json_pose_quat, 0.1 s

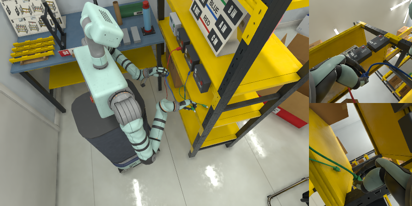R 430 -246 847, 50 -36 -79, 83 -5 55, 9, tips 14 31 103, 18 52 105, 4 53 104. L 394 14 927, 76 -58 -28, -22 17 -96, 9, tips 14 -30 104, 18 -52 105, 4 -52 105. Base. Camera 9 -619 1829, 21 46 -86, 88 -48 -5
{"right": {"position": [0.430, -0.246, 0.847], "rotation": [0.317, 0.721, 0.611, 0.079], "gripper": 0.009, "thumb": [0.014, 0.031, 0.103], "index": [0.018, 0.052, 0.105], "middle": [0.004, 0.053, 0.104]}, "left": {"position": [0.394, 0.014, 0.927], "rotation": [0.265, -0.355, 0.716, -0.539], "gripper": 0.009, "thumb": [0.014, -0.030, 0.104], "index": [0.018, -0.052, 0.105], "middle": [0.004, -0.052, 0.105]}, "base": [0.000, 0.000, 0.000]}

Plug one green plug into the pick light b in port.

{"right": {"position": [0.430, -0.247, 0.847], "gripper": 0.000, "thumb": [0.015, 0.044, 0.097], "index": [0.017, 0.041, 0.101], "middle": [0.004, 0.049, 0.103]}, "left": {"position": [0.394, 0.013, 0.926], "gripper": 0.000, "thumb": [0.014, -0.041, 0.100], "index": [0.018, -0.045, 0.103], "middle": [0.004, -0.048, 0.104]}, "base": [-0.001, 0.003, -0.005]}
